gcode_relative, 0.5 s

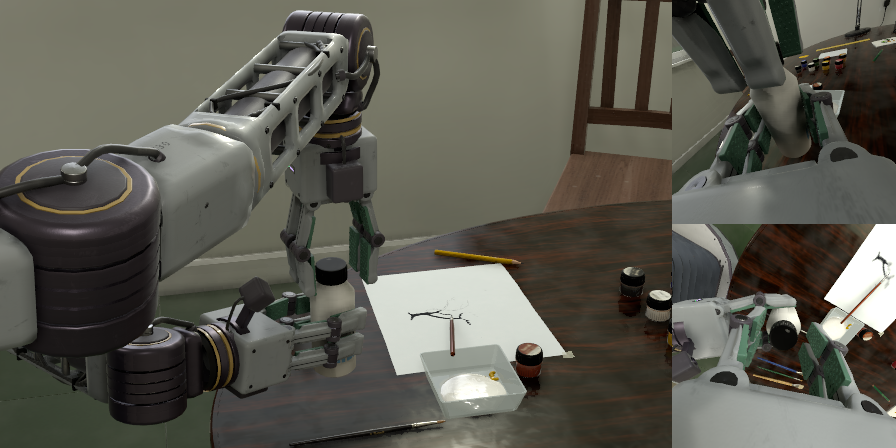R 603 180 192, 0 0 -100, 98 19 0, 55. L 600 180 122, 84 51 -17, 52 -85 0, 46. Camera 448 -745 695, 15 89 -44, 98 -18 -2

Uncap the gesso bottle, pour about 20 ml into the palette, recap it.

T1 G91 G1 X-1.0 Y-0.8 Z52.2 A0.0 B0.0 C0.0 S59.8
T2 G91 G1 X0.0 Y0.0 Z0.0 A0.0 B0.0 C0.0 S35.8
